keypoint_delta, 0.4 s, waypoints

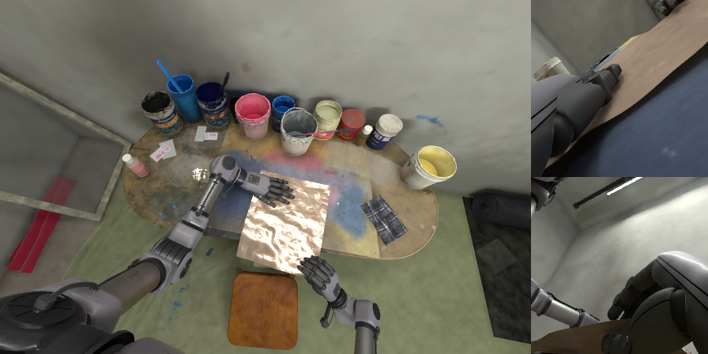R 114 734 25, -79 6 61, 5 -98 17, 15, tips 15 32 125, 22 62 125, 5 62 125, -12 62 122, -31 63 109. L 9 793 279, 38 92 -11, -88 40 26, 30, tips 56 -104 74, 30 -143 97, 5 -153 102, -20 -143 97, -44 -123 85. Base. Camera 1248, 0 91 42, 100 0 0

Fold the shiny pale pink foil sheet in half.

R498498499503484504502514499t500509500i500492500m500492500r500491500l502494500 L501503497506496497481509505t500500500i500502503m500507508r500503504l500499499 B500500500
